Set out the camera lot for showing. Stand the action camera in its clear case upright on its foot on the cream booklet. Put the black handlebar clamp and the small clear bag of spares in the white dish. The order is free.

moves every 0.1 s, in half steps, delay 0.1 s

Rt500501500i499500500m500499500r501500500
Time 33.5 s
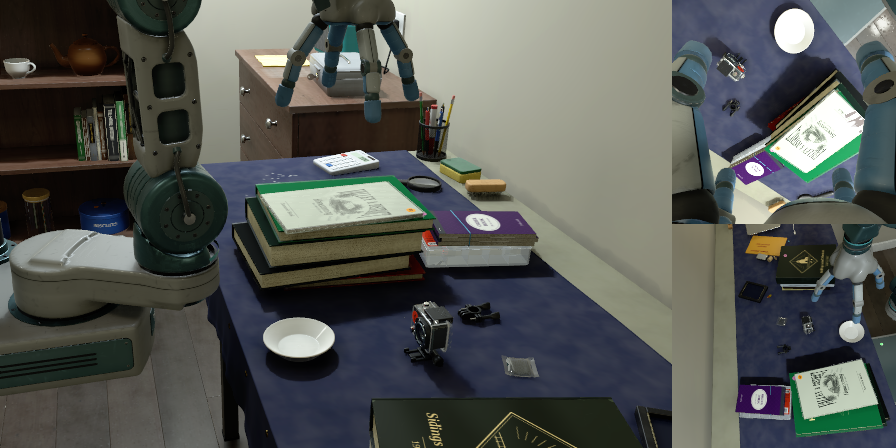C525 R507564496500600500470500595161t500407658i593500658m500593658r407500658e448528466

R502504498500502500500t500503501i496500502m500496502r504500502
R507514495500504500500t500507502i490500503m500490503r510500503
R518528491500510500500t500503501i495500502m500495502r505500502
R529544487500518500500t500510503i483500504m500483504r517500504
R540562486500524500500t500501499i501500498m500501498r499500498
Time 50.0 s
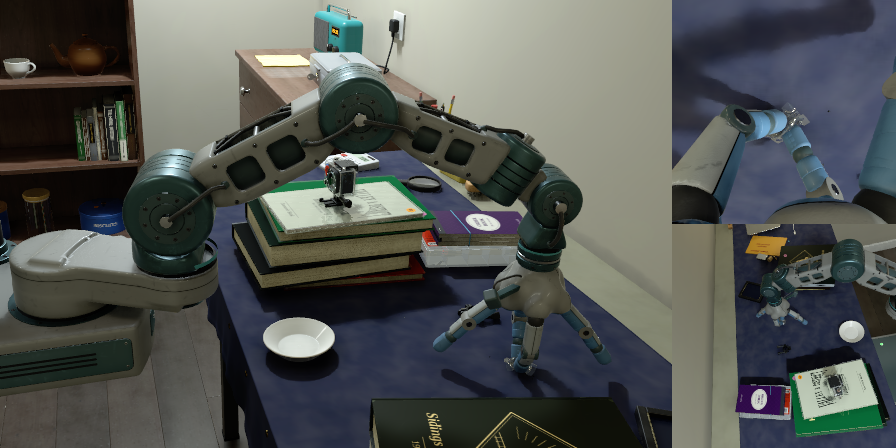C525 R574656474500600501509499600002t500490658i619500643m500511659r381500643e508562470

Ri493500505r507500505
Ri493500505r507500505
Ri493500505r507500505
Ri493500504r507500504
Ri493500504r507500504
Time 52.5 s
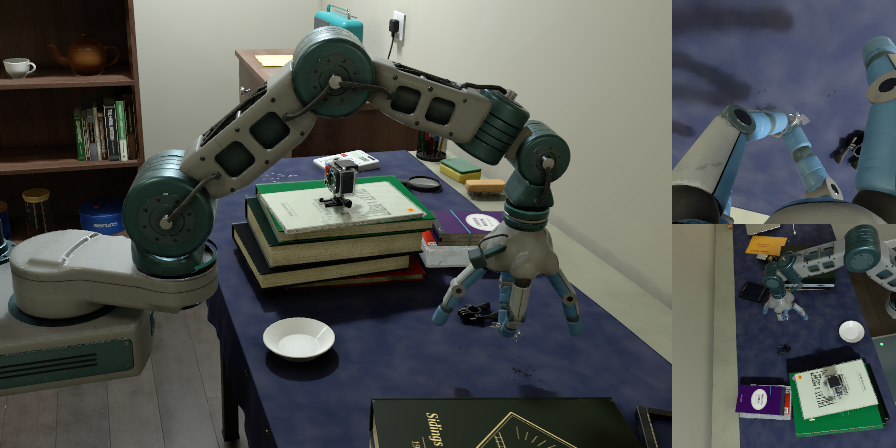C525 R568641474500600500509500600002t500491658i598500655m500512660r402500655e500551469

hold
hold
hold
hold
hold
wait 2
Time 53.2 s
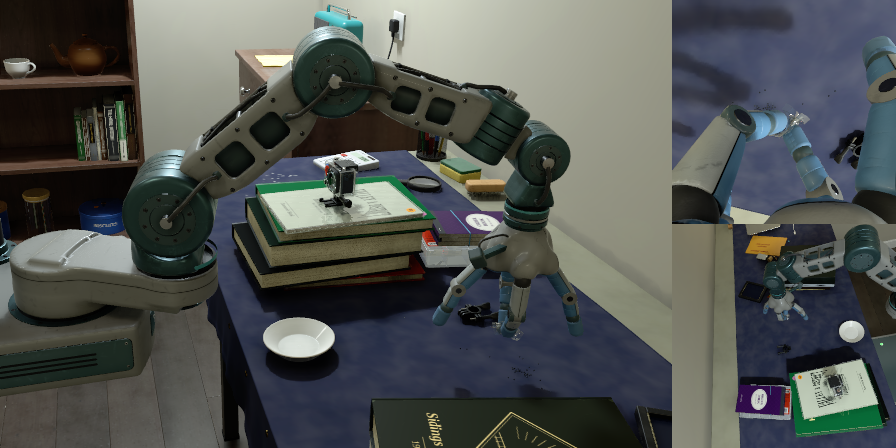C525 R568641474500600500508500600002t500491658i598500655m500512660r402500655e500551469

hold
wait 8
Rm500483491
hold
hold
hold
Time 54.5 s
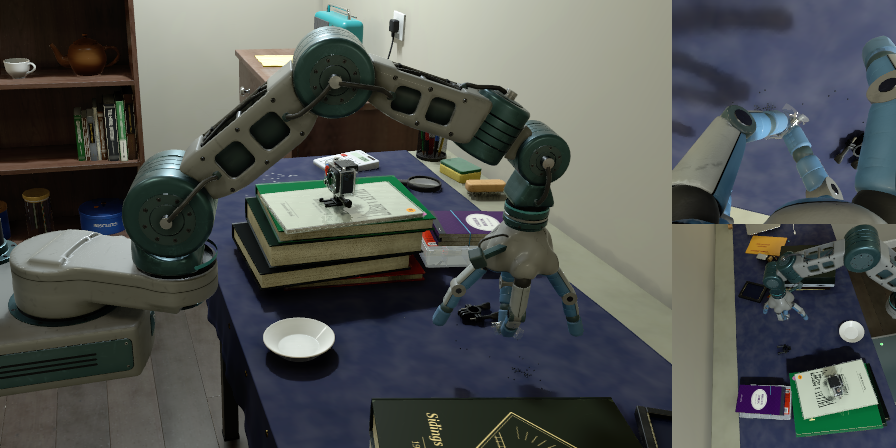C525 R568641474500600500508500600002t500491658i598500655m500512660r402500655e500551469

hold
hold
hold
hold
hold
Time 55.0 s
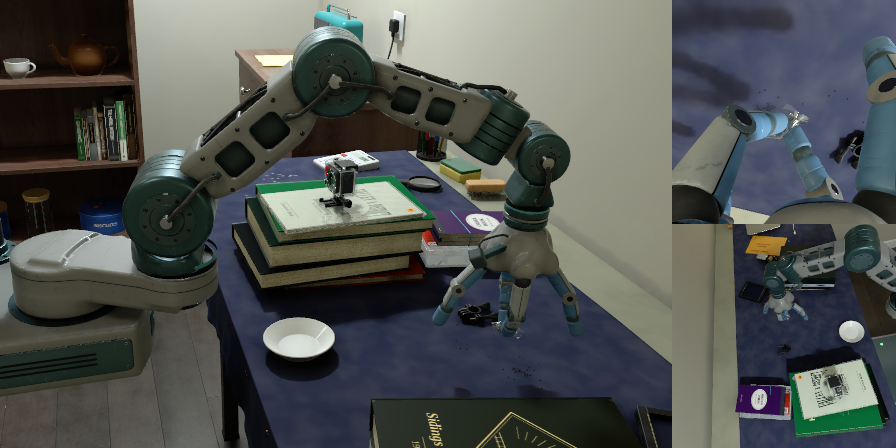C525 R568641474500600500508500600002t500491658i598500655m500512660r402500655e500551469

hold
hold
hold
hold
hold
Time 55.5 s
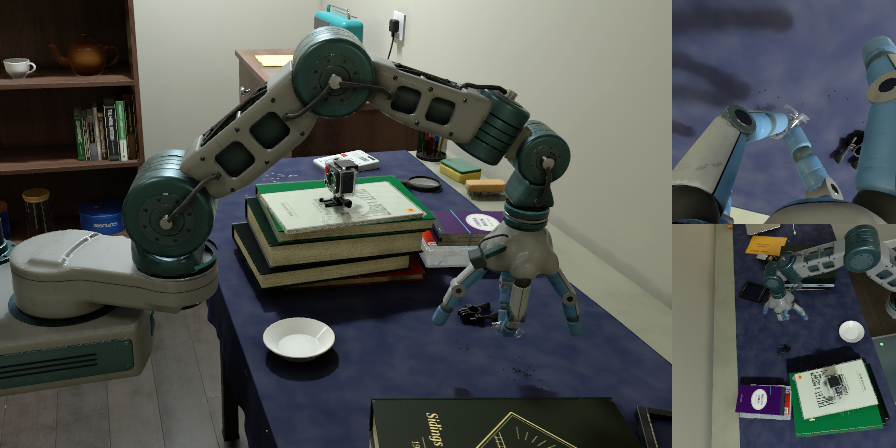C525 R568641474500600500508500600002t500491658i598500655m500512660r402500655e500551469

hold
hold
hold
hold
hold
hold
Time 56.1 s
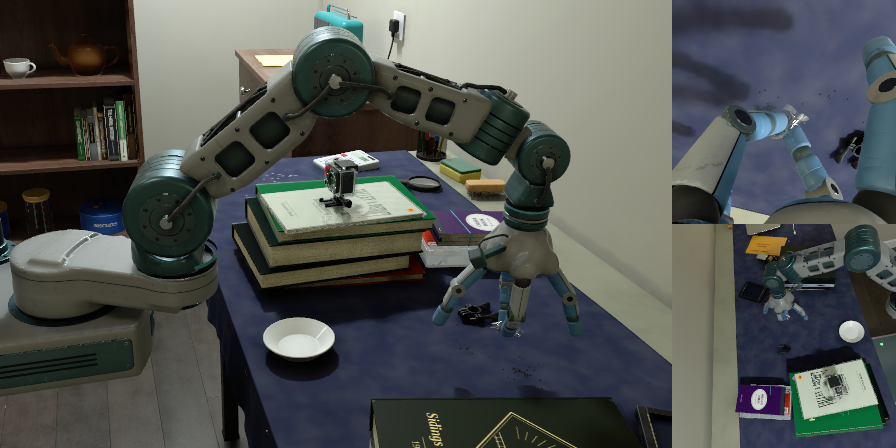C525 R568641474500600500508500600001t500491658i598500655m500511660r402500655e500551469

hold
hold
hold
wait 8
R487500502
R473500503
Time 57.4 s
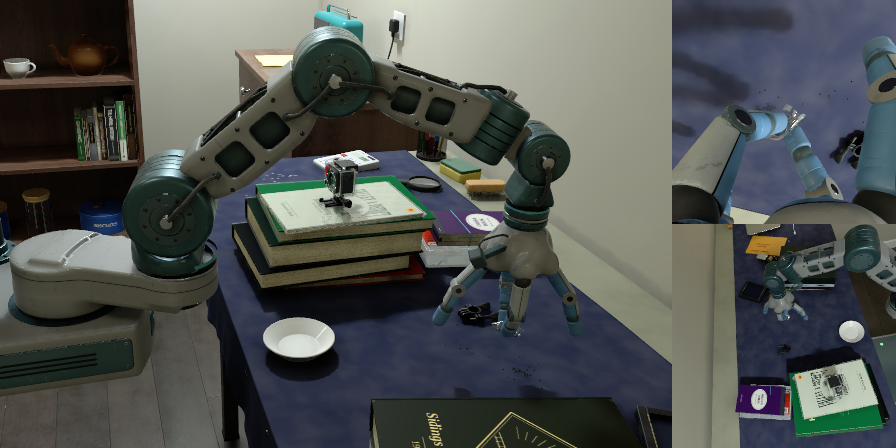C525 R568641474500600500508500600002t500491658i598500655m500512660r402500655e500551469

R447498501
R424500503e446454487
R403500505
R393500507
R388500508
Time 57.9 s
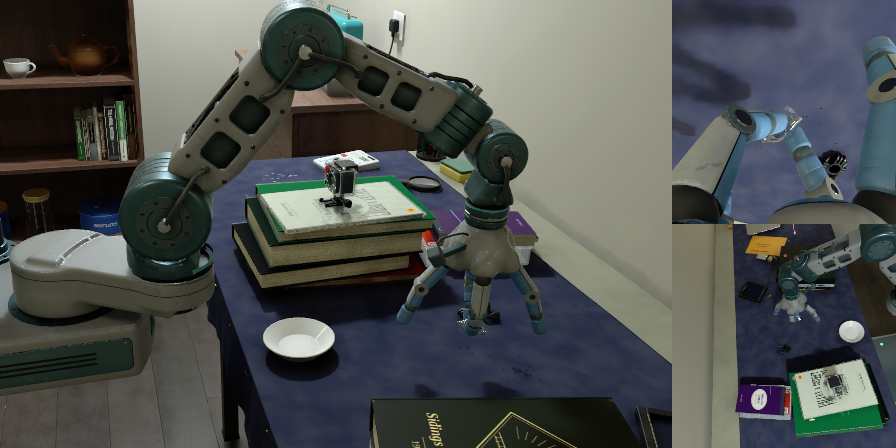C525 R552641475500600500508500600002t500491658i598500656m500512660r402500655e489541467

R387500506500500502500
R385498503
R385498505
R384498507
R388500508
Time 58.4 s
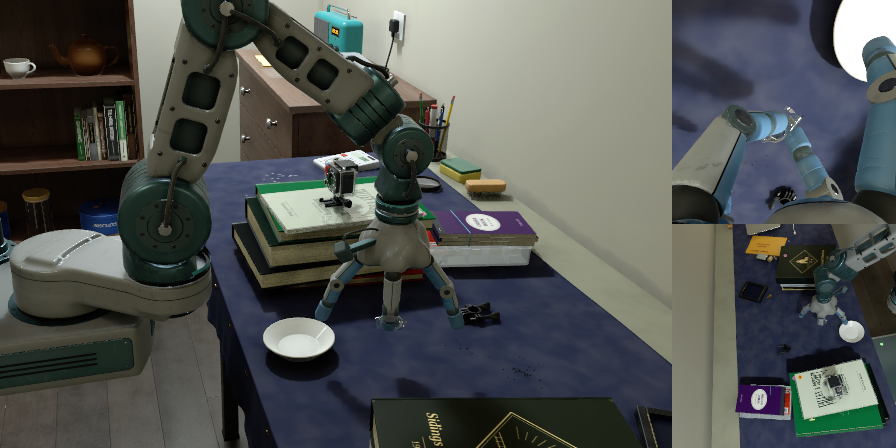C525 R521641476501600500509500600002t500491658i598500655m500512660r402500655e466530464

R405504507e429492476
R421508507e449498469
R434512505e466500458
R446528505e495500464
R461548502e524504484
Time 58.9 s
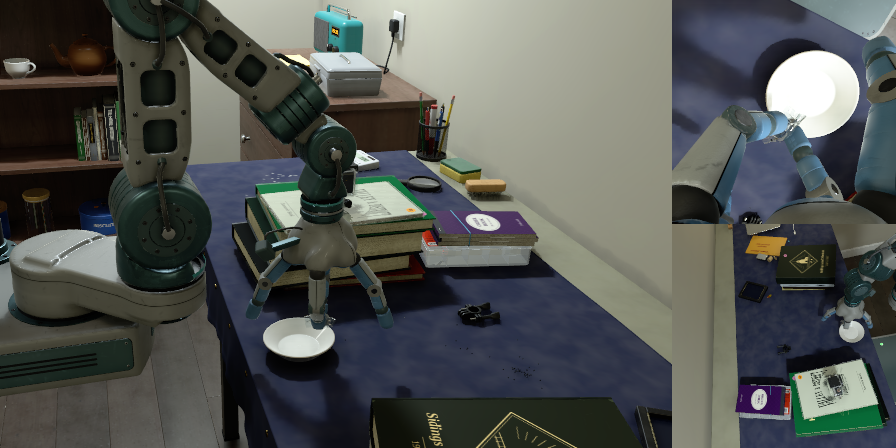C525 R497643478501600500509500600002t500492658i598500656m500512660r402500655e448528457

R479548504e532506502
R491534502e527506507
R498516502t500504497i505500498m500488493r495500498e515504505
Rt500494499i514500492m500500496r484500491
Rt500486500i520500488m500510497r476500484
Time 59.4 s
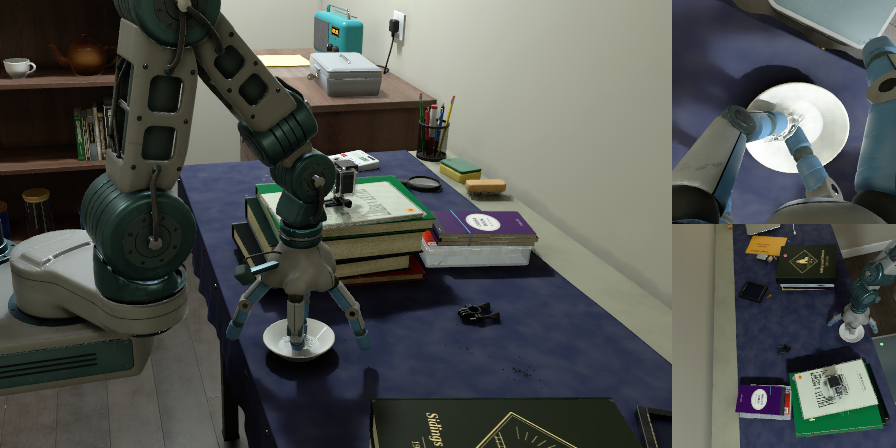C525 R491652478500600500509500600002t500491658i598500655m500513660r402500655e454529456

Rt500485500i516500490m500512498r482500488
Ri514500490m500512500r487500490
Ri509500492m500506500
Rt500499500r496500497
hold
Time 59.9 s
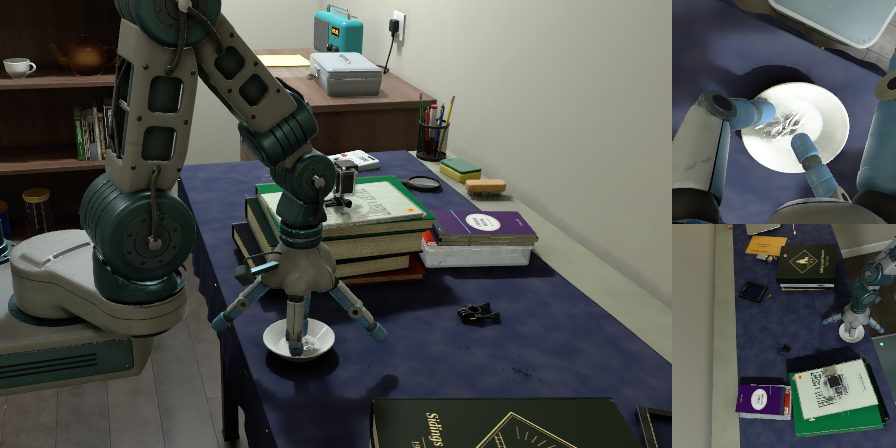C525 R492652478500600500509500600030t500475657i621500641m500524657r378500640e454529456

hold
hold
hold
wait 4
R500490500
R502476500
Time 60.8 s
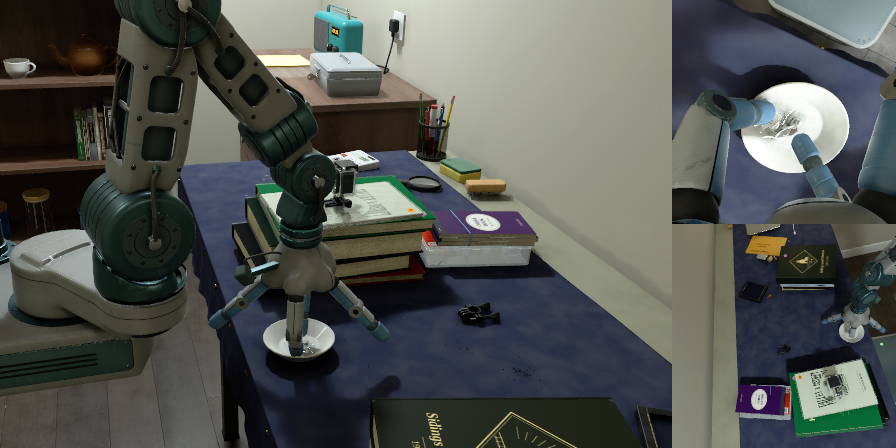C525 R492652478500600500509500600030t500475657i624500638m500524657r376500638e454529456

R510454502e469496473
R523440509t500497500m500503500e473498472
R553452521500494500500
R587476536500488500500t500494500m500506500
R602490543500486500500t500496500
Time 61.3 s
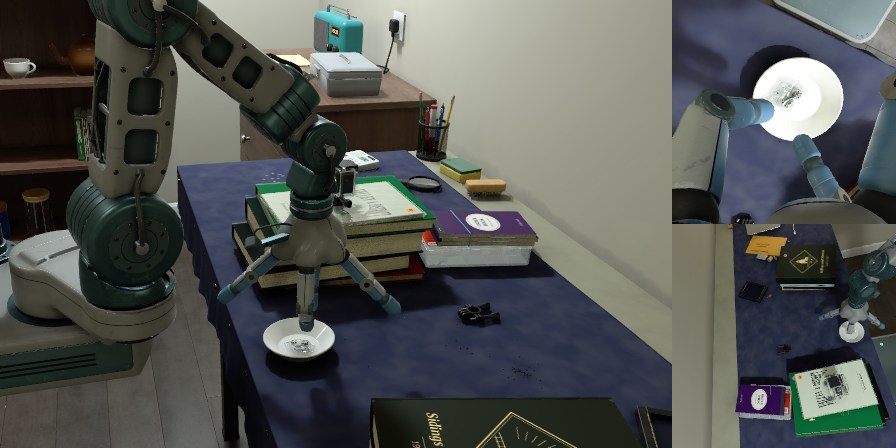C525 R497641480500600500507500600034t500473657i624500638m500526657r376500638e450529452

R600492543500486500500t500495500m500506500
R600494543500486500500t500496500
R603496545500486498500t500494500m500506500
R602494543500486498500m500505500
R598492542500484498500t500495500m500506500
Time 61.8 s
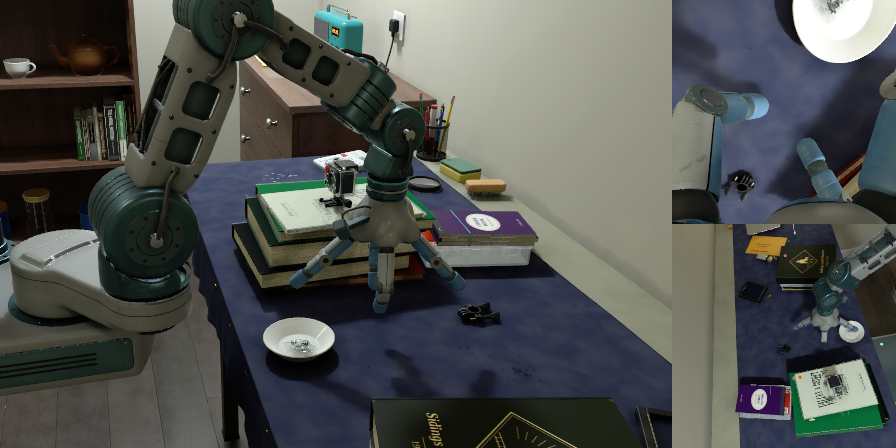C525 R524639492499600500494500600048t500466657i624500638m500533657r376500638e470535465

R598496542498484498500t500496500m500505500
R598496542498486498500t500495500m500506500
R600494543500486498500t500495500m500505500
R598494542500486498500t500495500m500505500
R587504536501488496500t500496500m500504500
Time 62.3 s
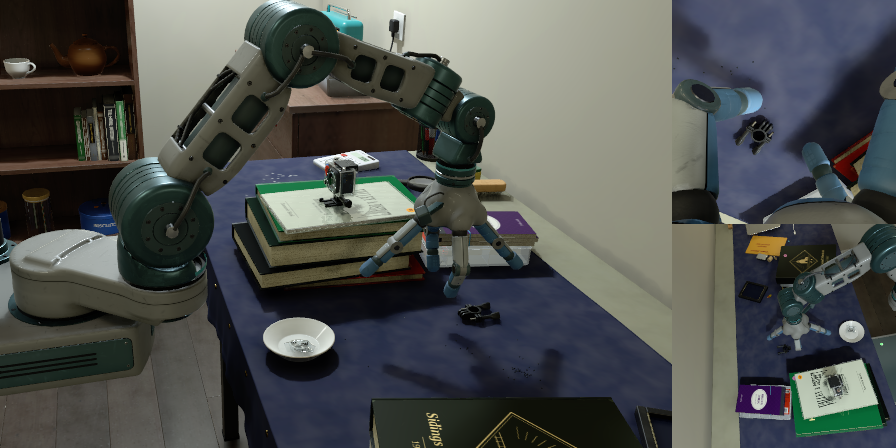C525 R550637503499600500480500598064t500459657i624500638m500541658r376500638e489545477

R566514528501490496500
R538520516500492498500
R513522507
R500514500500498498500
hold
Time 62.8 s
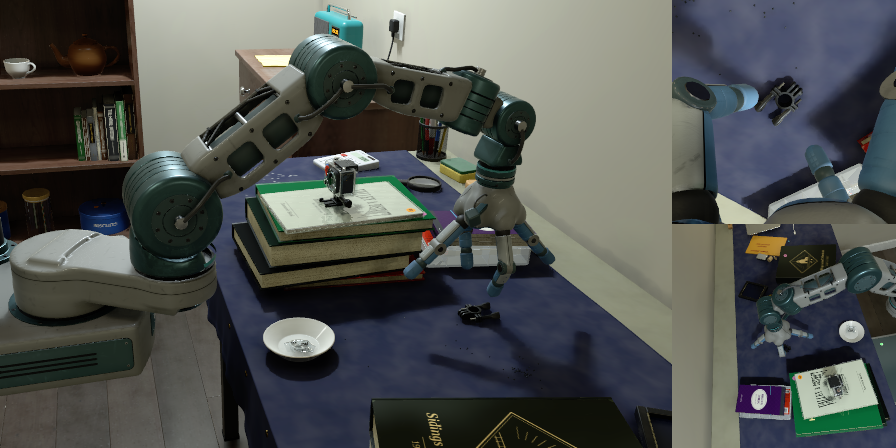C525 R564641510499600500472500596072t500455657i624500638m500545658r376500638e500556484

hold
hold
R500508500e501508496
R500518500t500501500m500499500
R500534500500498500500t500504499i499500501m500494499r501500501
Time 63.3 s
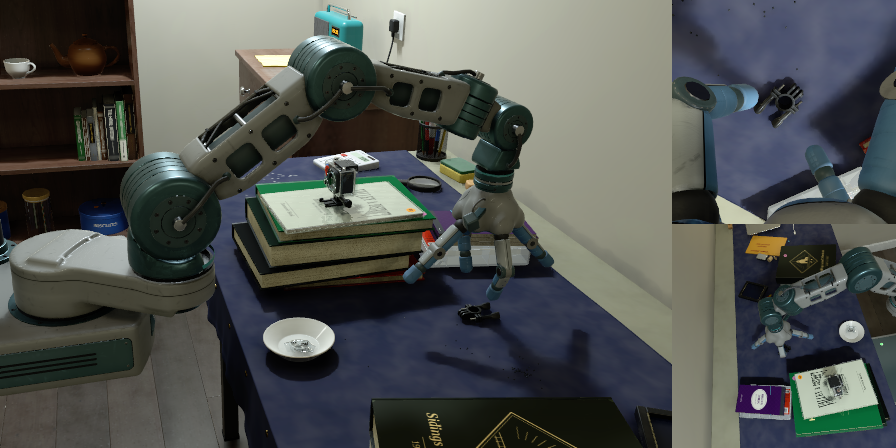C525 R564642510500600500471500596072t500455657i624500638m500545658r376500638e500556484

R499544504500496500500t500504500i500500499m500496500r500500499
R499550504i499500500m500496499r501500500
R500550500t500502500i501500499m500499500r499500499
R500538498t500502499i500500501m500495499r500500501
R500524498t500504500i501500500m500496500r499500500
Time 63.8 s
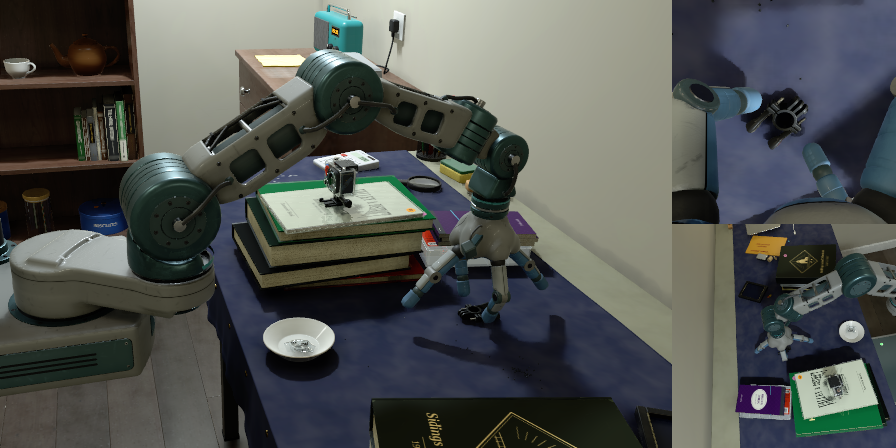C525 R564654510499600500470500595063t500459657i624500638m500541657r376500638e502561485

R500512500t500511501m500489501
R500506500t500510501m500490501
Rt500512500m500489500
Rt500513500m500488500
R500502502t500503499m500496499
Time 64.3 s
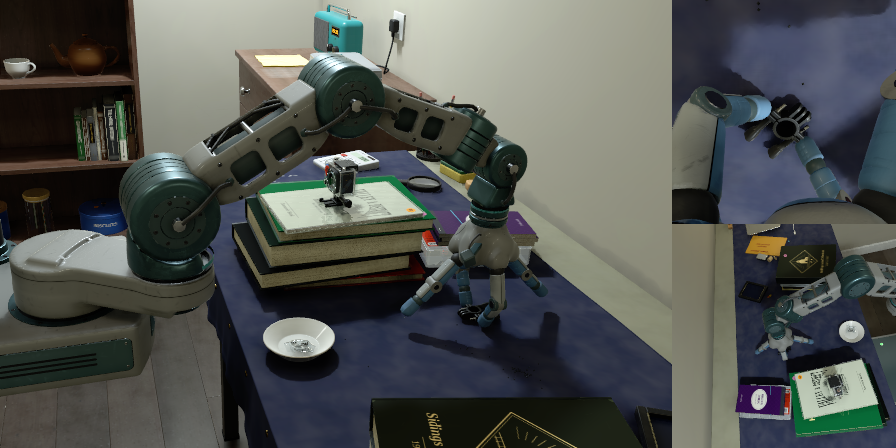C525 R564656510500600500470500595040t500471658i624500638m500530658r376500638e503562485

Rt500504497i497500502m500491496r503500502
Rt500507495i493500506m500486493r507500506
R500502500m500488494
R500492498t500509497i493500505m500487495r507500505
R498480498i493500505r507500505
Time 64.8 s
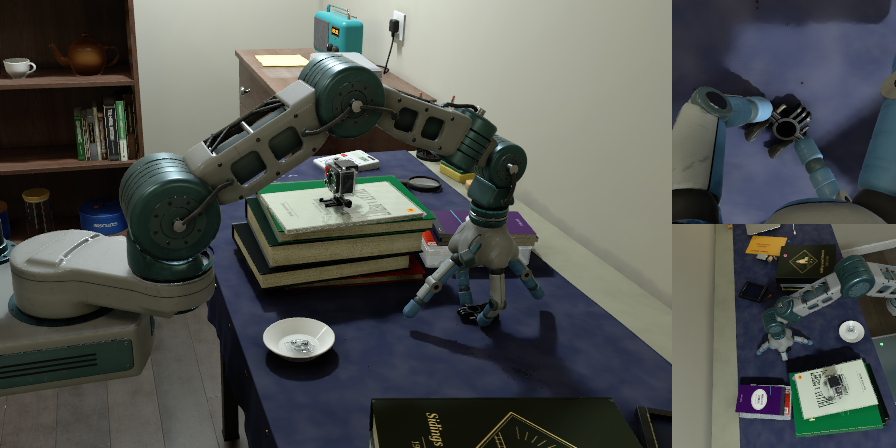C525 R564656510500600500469500595038t500472657i618500643m500529657r382500643e503562485

R498460500i493500505r507500505
R496444499i493500505r507500505
R485440495i493500505r507500505
R474448489i493500504r507500504
R474464489i493500504r507500504
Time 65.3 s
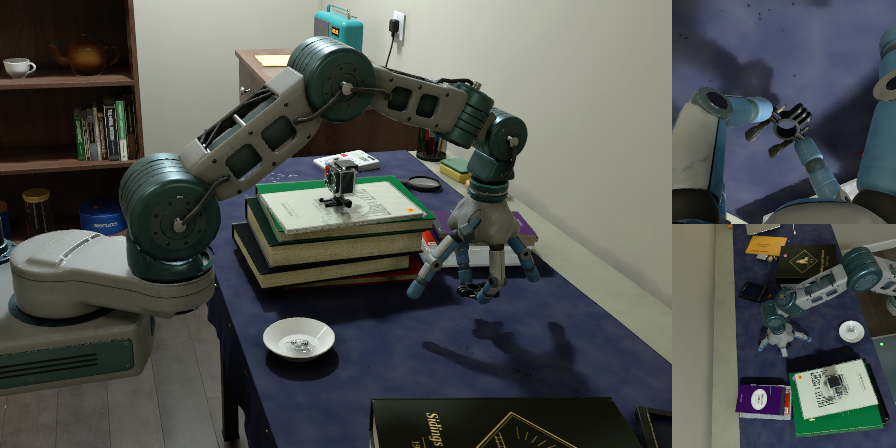C525 R562644509500600500469500595038t500472657i608500650m500529657r392500650e500556483

R481482492i492500504r508500504
R488494498i493500504r507500504
hold
hold
hold
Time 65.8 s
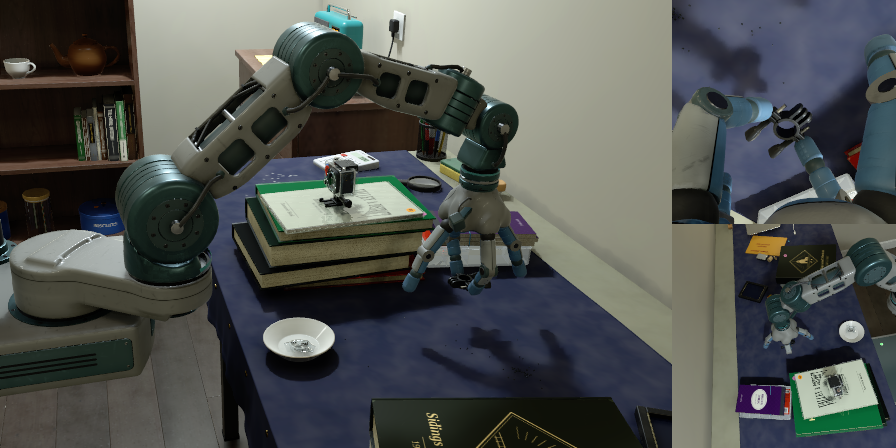C525 R558641507500600500470500595038t500472657i599500655m500529657r401500655e496551481

R490500498
R477498493
R454498485
R433498478
R414498470
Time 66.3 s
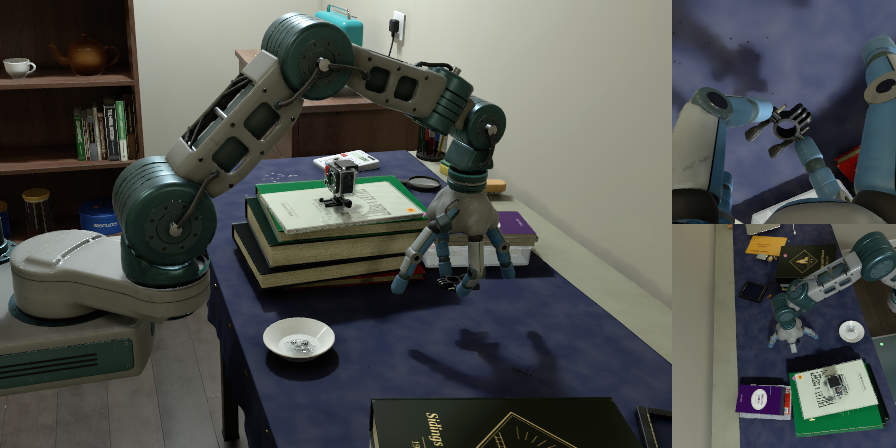C525 R551641505500600500470500595038t500472657i598500656m500529657r402500656e492548479

R403496466e432458454
R397496463
R395498463
R395502466
R395504466
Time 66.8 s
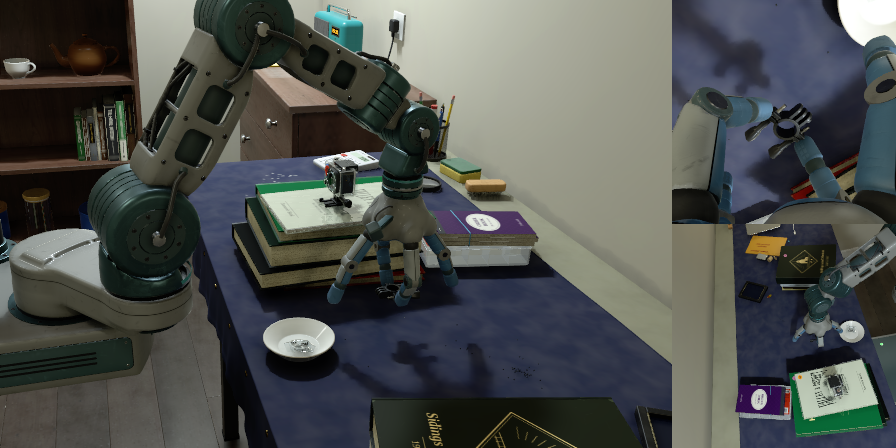C525 R525640496501600500470500595038t500472657i598500656m500529657r402500656e474537467

R395502465
R397502467
R398508467
R405520467
R432538474e473502480
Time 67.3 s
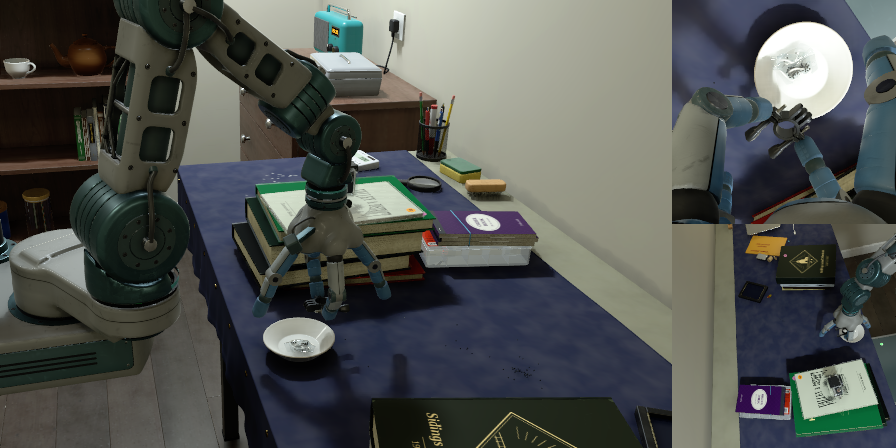C525 R498642487501600500470500595038t500472657i598500656m500529657r402500656e454530456

R462550484e504512499
R485546493e516514509
R495530497t500506498i499500500m500489496r501500500e514510509
R500514500t500502500m500496499
Rt500499500i501500500m500501500r499500500
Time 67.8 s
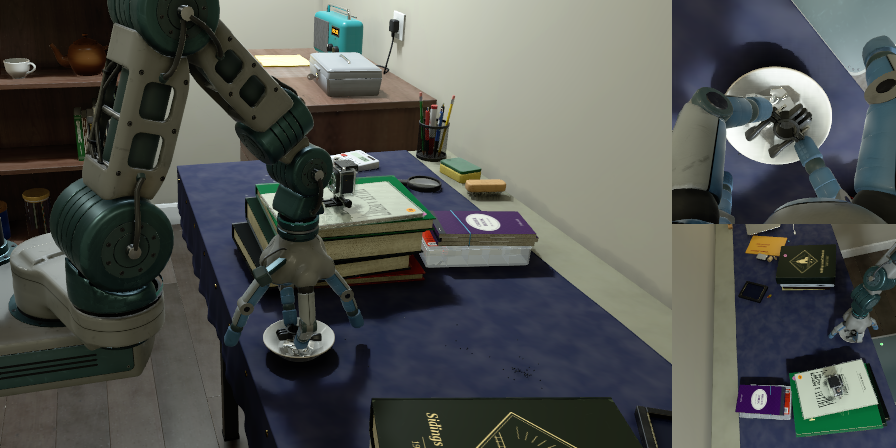C525 R490652483500600500470500595038t500472657i598500656m500529658r402500656e453532455

Rt500497500i501500500m500503500r499500500
Rt500497500m500504500
Rt500497500
Ri501500499r499500499
R500500500
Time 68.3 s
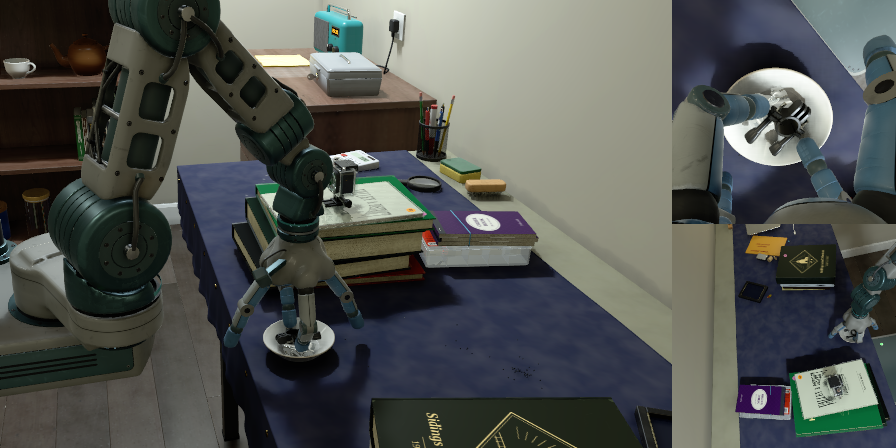C525 R490652483500600500470500595045t500468658i599500656m500532658r401500656e453532455

hold
hold
hold
Rm500502500
hold
R500496500
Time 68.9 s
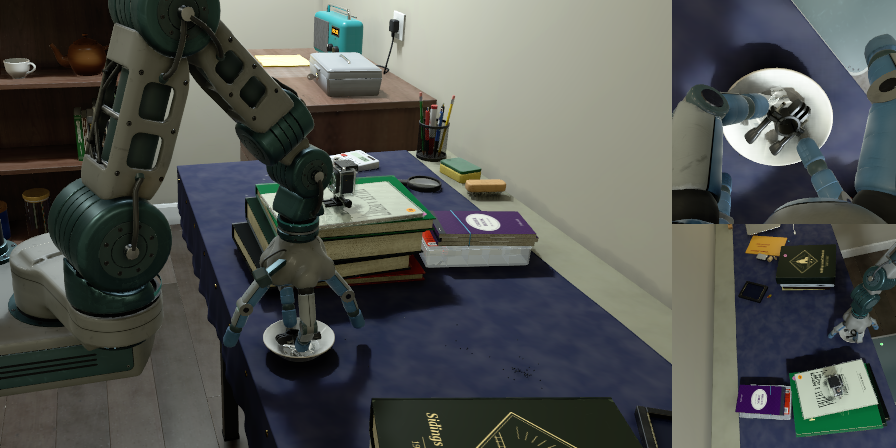C525 R490652483500600500470500595046t500467658i600500655m500532658r400500655e453532455

R500486500
R500468500t500495500i510500495m500505500r490500495
R500448500i514500491m500504500r486500491
R500426500t500490500i515500491m500509500r485500491
R500408500t500480500i514500490m500519500r486500490
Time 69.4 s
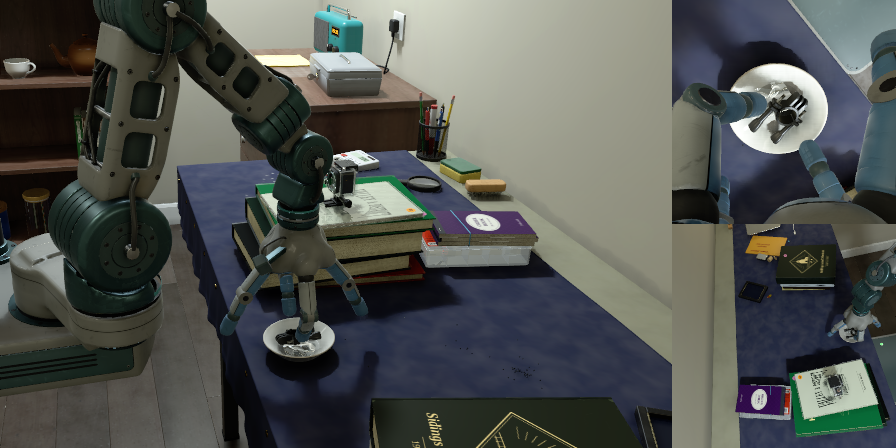C525 R490646483500600500470500595054t500464658i607500651m500536657r393500651e449530452

R500404498t500491500i511500491m500509500r489500491
R502414500t500485500i508500493m500516500r492500493
R502434500t500495500m500506500
R500456500t500484500m500517500r497500497
R500476500t500476500m500525500
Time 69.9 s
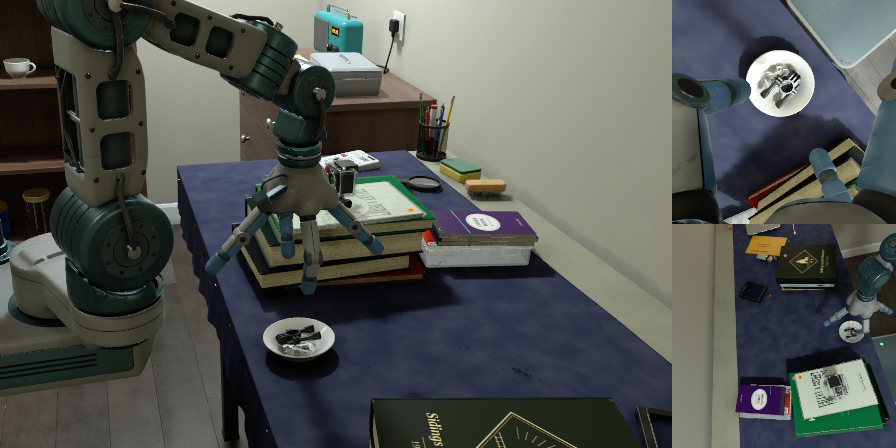C525 R490623483500600500470500595090t500445658i622500640m500554658r378500640e438528443

R500490500t500467500i501500499m500534500
Rt500475500m500529500
Rm500518499
Rt500494499m500508499
hold
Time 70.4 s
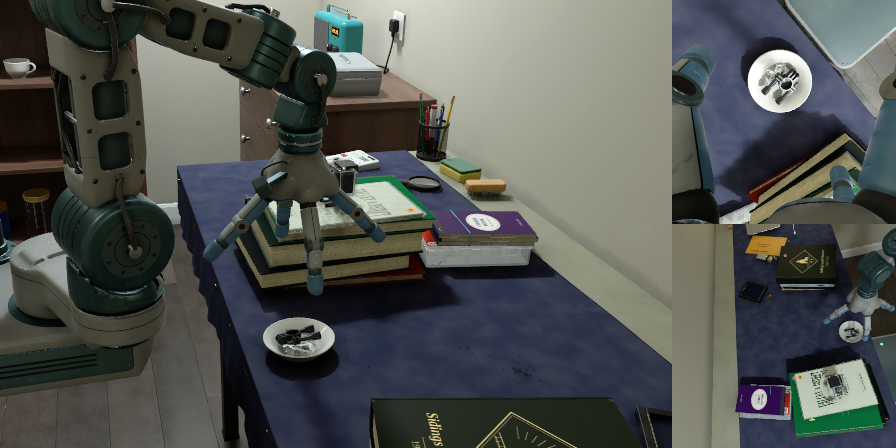C525 R490620483500600500470500595161t500410658i624500639m500591658r376500638e437528443

hold
hold
hold
hold
hold
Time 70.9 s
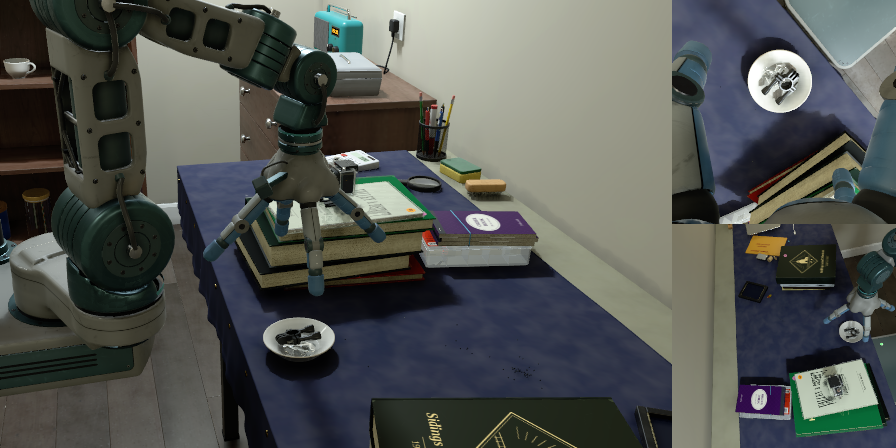C525 R490620483500600500470500595161t500407658i624500638m500594658r376500638e437528443

hold
hold
hold
hold
hold
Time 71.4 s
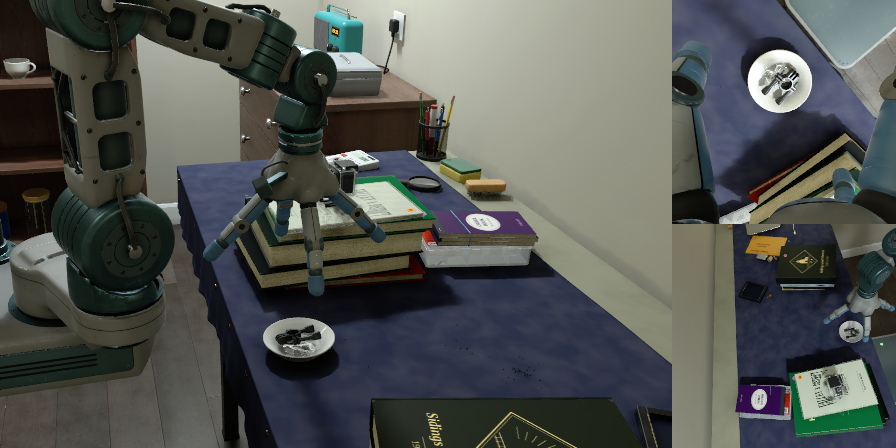C525 R490620483500600500470500595161t500407657i624500638m500594658r376500638e437528443

done
